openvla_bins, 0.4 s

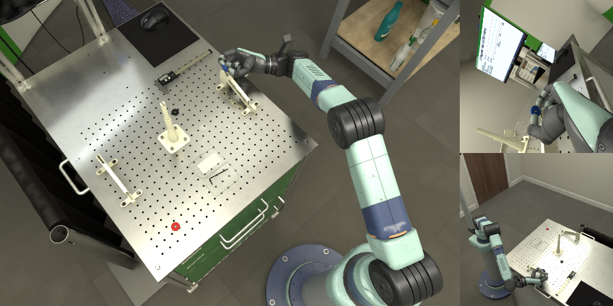R -19 -255 1022, -76 54 -37, -65 -66 37, 10, tips 17 29 107, 19 63 108, 6 45 64, -10 42 58, -22 41 52. Camera 914, 1 -41 -91

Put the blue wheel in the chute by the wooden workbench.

128 129 130 128 128 128 0 128 128 128 128 128 128 128 128 128 128 128 128 128 128 128
